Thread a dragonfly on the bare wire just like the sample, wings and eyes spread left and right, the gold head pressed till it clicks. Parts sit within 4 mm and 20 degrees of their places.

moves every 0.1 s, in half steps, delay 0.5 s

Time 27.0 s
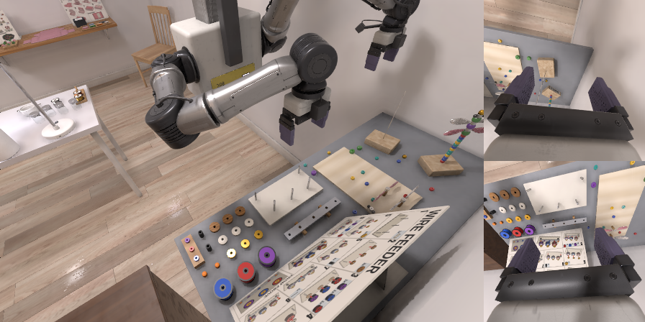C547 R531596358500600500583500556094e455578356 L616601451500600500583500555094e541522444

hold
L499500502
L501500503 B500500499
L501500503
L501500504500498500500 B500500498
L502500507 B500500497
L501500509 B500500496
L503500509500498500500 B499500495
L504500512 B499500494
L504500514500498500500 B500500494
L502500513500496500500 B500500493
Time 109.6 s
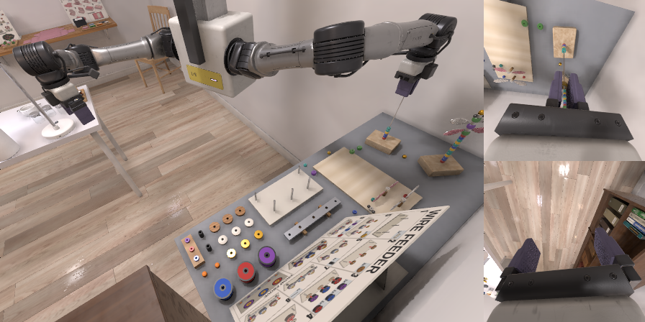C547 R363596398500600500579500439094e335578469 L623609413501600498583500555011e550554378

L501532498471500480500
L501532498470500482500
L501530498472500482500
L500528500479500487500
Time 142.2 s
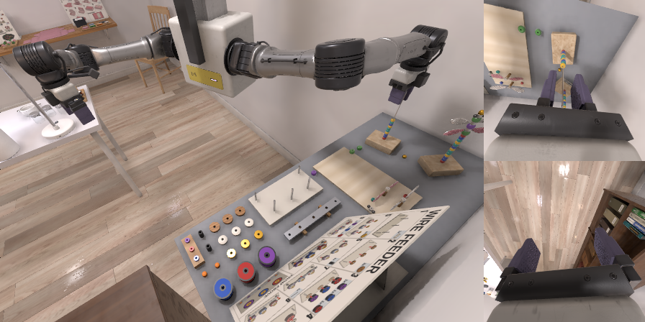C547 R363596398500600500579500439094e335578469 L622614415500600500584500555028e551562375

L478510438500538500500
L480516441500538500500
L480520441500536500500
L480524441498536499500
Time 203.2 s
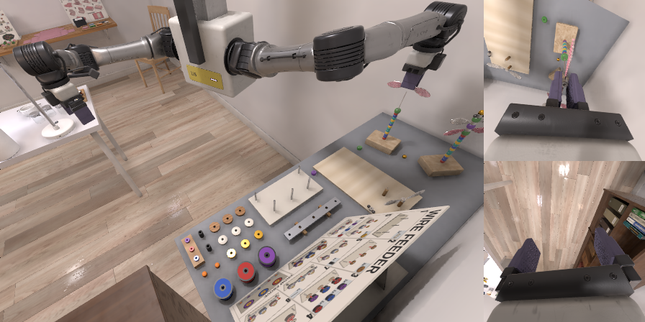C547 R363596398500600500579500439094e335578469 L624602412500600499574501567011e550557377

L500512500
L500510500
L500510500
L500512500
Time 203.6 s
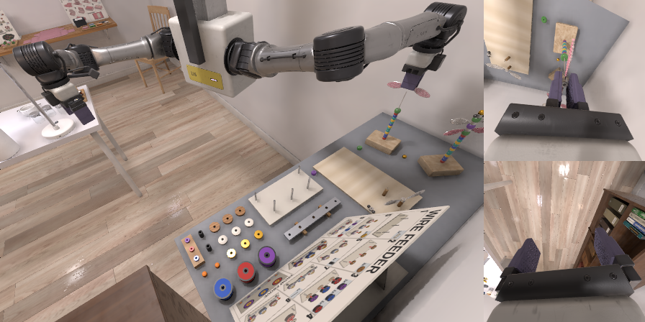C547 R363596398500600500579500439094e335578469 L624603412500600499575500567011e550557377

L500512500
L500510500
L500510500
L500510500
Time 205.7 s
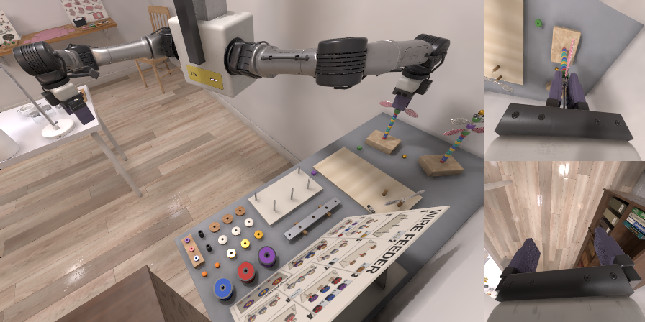C547 R363596398500600500579500439094e335578469 L624621412500600500575500567012e552561376

L500482500
L500462500
L500438500
L496422499500502500500
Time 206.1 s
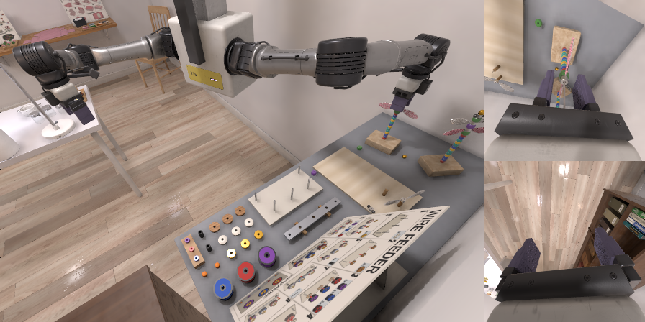C547 R363596398500600500579500439094e335578469 L624621412500600500575500567034e552561376

L478430489500508500500
L454452479500514500500
L441476474500524500500
L437496473500532500500
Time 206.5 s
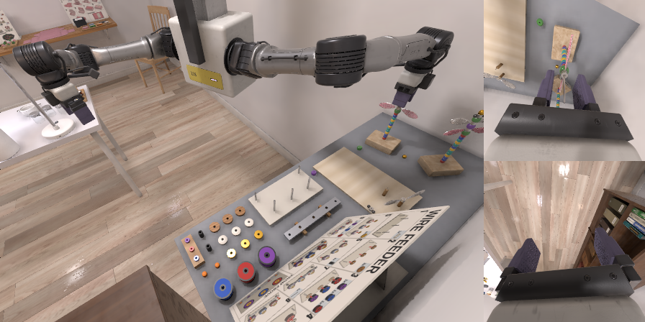C547 R363596398500600500579500439094e335578469 L624613412500600500575500567034e551559376

L437506473500536500500
L438512471500536500500
L438518471500536500500
L439522473501536503500
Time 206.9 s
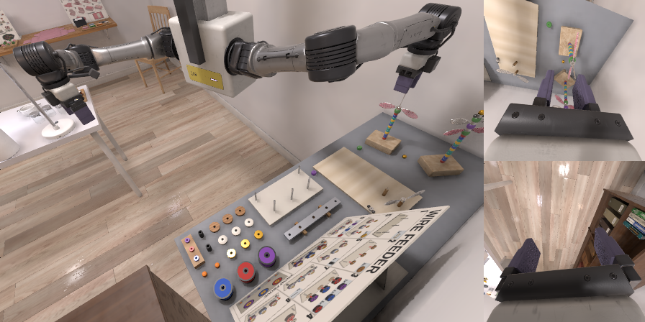C547 R363596398500600500579500439094e335578469 L615601408500600500582500558034e541554373

L441526474501536503500
L443528475500536500500
L445530475500534500500
L445534475500534500500
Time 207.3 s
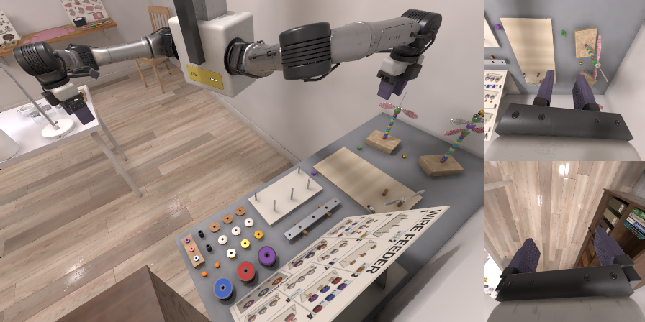C547 R363596398500600500579500439094e335578469 L603603403501600500593499537034e530551370

L447536474500536500500
L447538476500536500500
L449540477500534500500
L451540477499536502500e460498501
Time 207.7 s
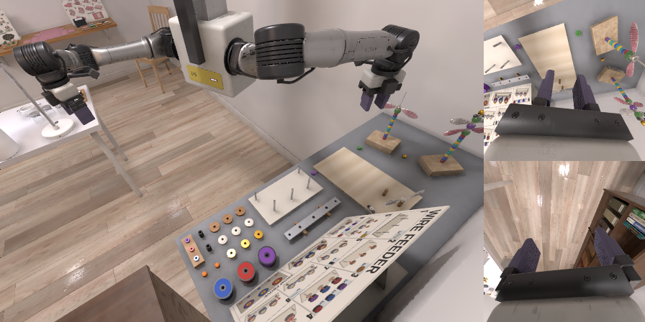C547 R363596398500600500579500439094e335578469 L590609397500600500600500510034e517550368

L451542477499536502500e461496504
L452544480500534500500e461500502
L454546480500534500500e464506501
L456548479500536500500e468508500
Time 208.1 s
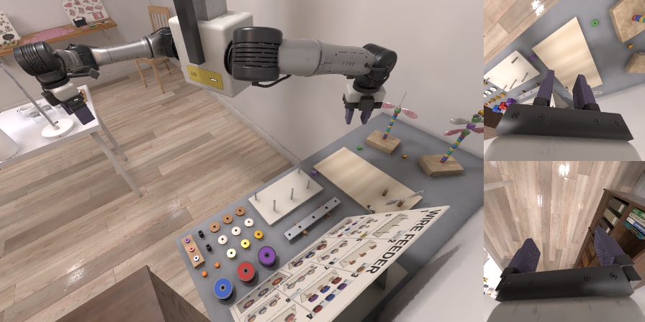C547 R363596398500600500579500439094e335578469 L579618392501600500598499483034e505549367

L458550480500536500500
L460550482500534500500
L460554482500536500500
L463554484500536500500
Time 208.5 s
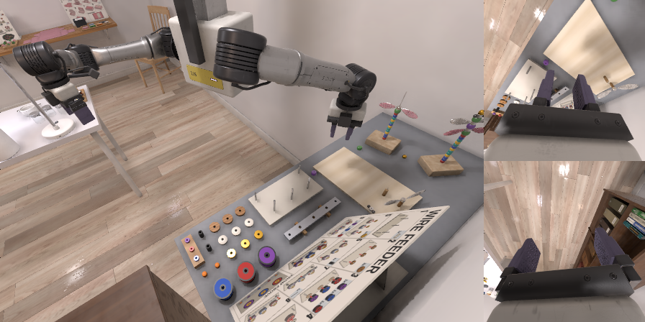C547 R363596398500600500579500439094e335578469 L568627387500600500590500457034e496549367

L469554485500534500500
L474554489500530500500
L482550492500520500500
L489542494
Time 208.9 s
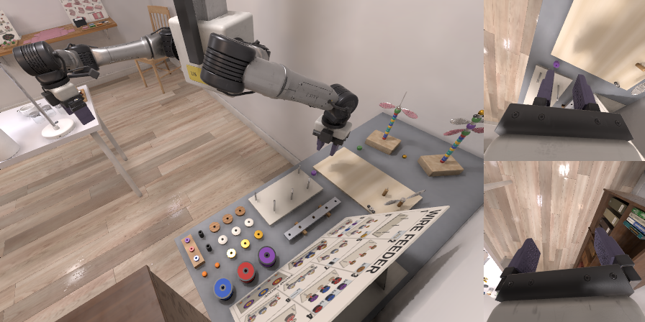C547 R363596398500600500579500439094e335578469 L557640382500600500572500431034e488553367

L496522499
L498506499
hold
hold
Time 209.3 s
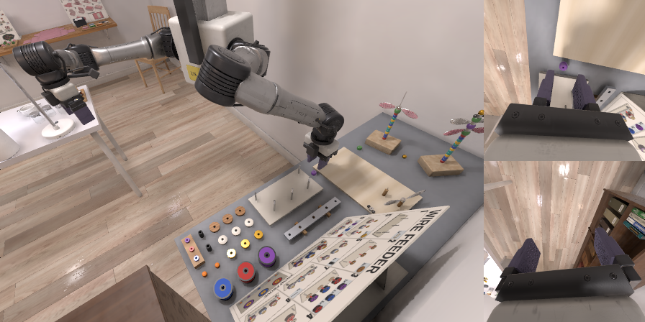C547 R363596398500600500579500439094e335578469 L552651379500600500557500418034e486558365

L498514499
L496528499
L498530499e513514494
L500526500
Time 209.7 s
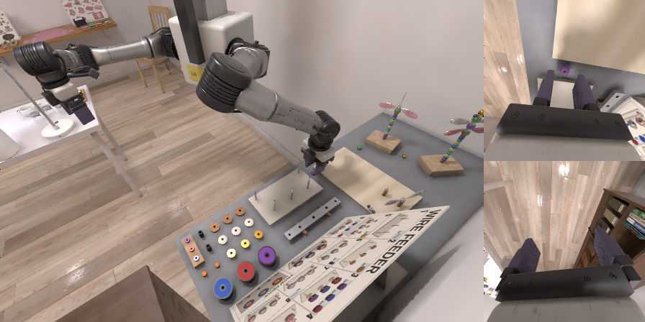C547 R363596398500600500579500439094e335578469 L551655379500600500555500417034e486561364

L500522500
L498518499
L500510500
hold
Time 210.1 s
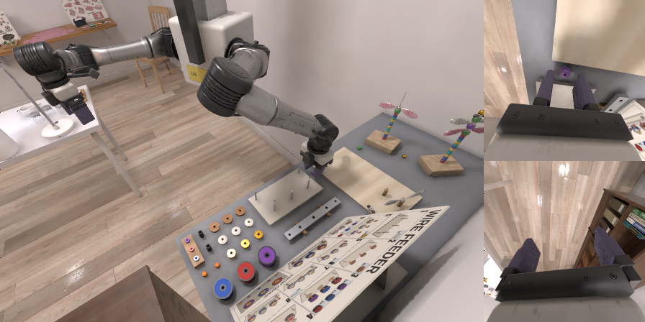C547 R363596398500600500579500439094e335578469 L550659379500600500555500417034e486564364

hold
L500500500500500500480
hold
hold
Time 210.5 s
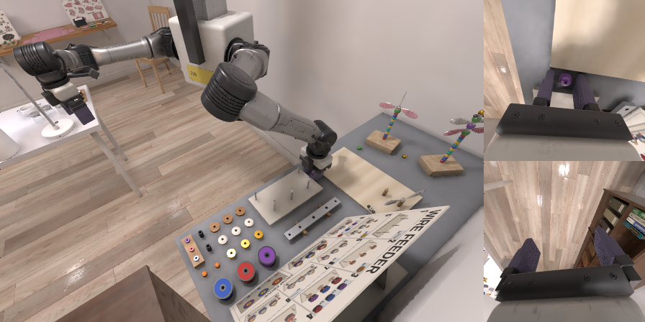C547 R362596398500600500579500439094e335578469 L550664379500600500555500417034e488566363

hold
hold
hold
hold
hold
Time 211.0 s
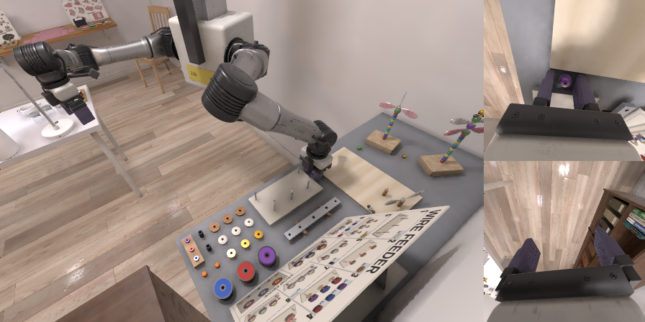C547 R363596398500600500579500439094e335578469 L550664379500600500555500417032e488567362

L500480500
L502458501
L513440504500488500500
L526430511500474500500
L537430515500468500500
L542434518500464500500
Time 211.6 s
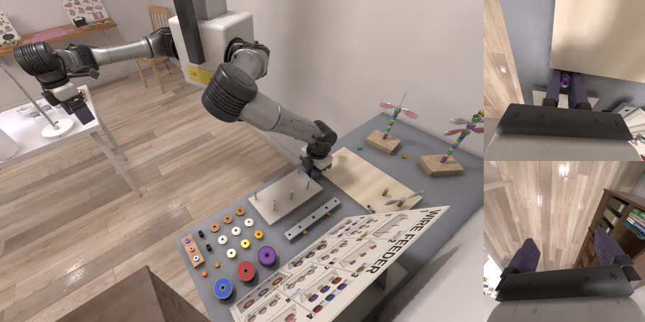C547 R363596398500600500579500439094e335578469 L550664379500600500555500417017e488567362

L548438520500462500500
L550440521500462500500
L554444522500462500500
L555446525502462501500
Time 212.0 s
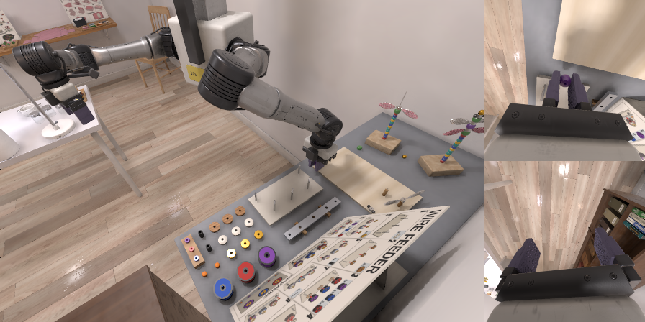C547 R362596398500600500579500439094e335578469 L553652380500600500563500422017e488559365

L557448525502462501500
L559450524500462500500
L561452527500462500500
L561454527500464500500
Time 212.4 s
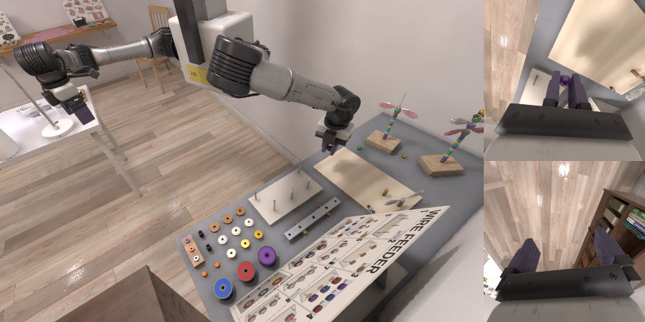C547 R363596398500600500579500439094e335578469 L563637384500600500582500443017e493553366

L561456525501464498500
L563456525501462498500
L565458528500462500500
L566460528500464500500
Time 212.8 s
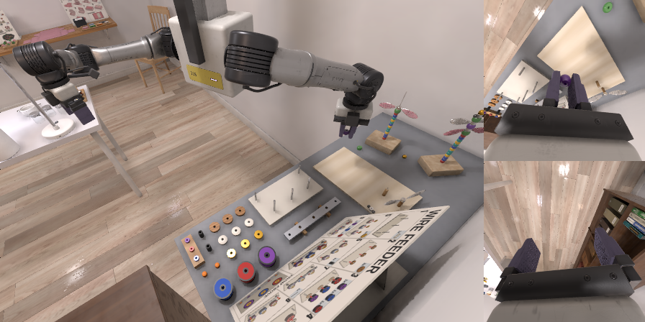C547 R363596398500600500579500439094e335578469 L578624390500600500596500473017e506551366

L566464528500464500500
L566466528500462500500e568500518
L566466528501462498500e565504520
L568470529501464498500
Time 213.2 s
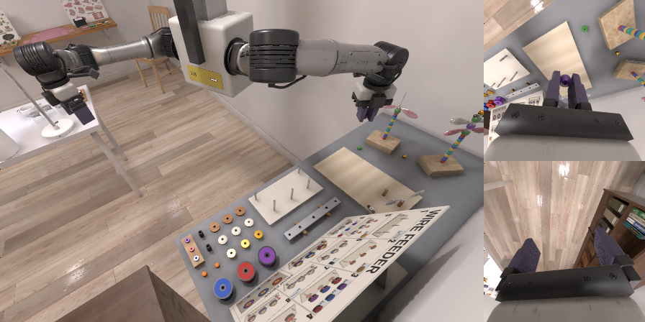C547 R362596398500600500579500439094e335578469 L589615395500600501600500498017e515551367

L568476531500464500500
L566482530498466499500
L556492523498478499500
L540502518500492500500
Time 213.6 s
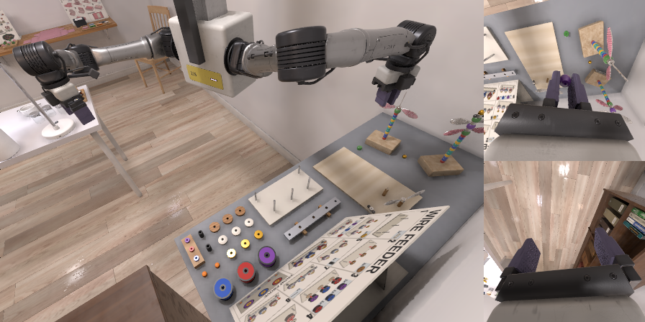C547 R363596398500600500579500439094e335578469 L606606403500600501595500530017e533552371

L522504509
hold
hold
hold
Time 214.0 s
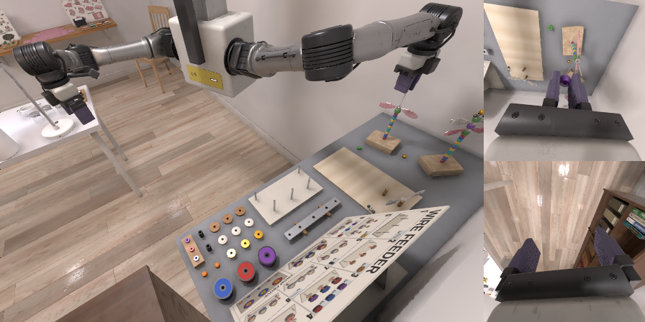C547 R363596398500600500579500439094e335578469 L621601409500600500585500553017e548556376

L500504500
L500508500
L500510500
L500510500
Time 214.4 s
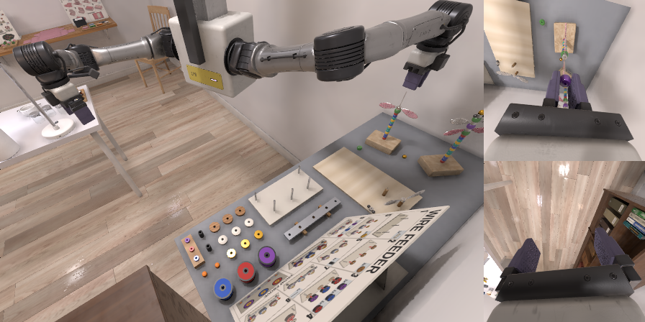C547 R363596398500600500579500439094e335578469 L625602411499600501584500555017e551557377

L499512502
L497512501
L498510499
L500508500
